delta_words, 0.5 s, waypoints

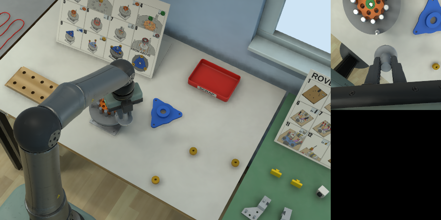R -86 1301 768, 0 100 0, 93 0 38, 19. Base. Camera 2303, 3 86 52, 100 -3 0

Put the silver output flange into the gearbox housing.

R left 51 up 4 away 73 cw 19 close 19 B500500500
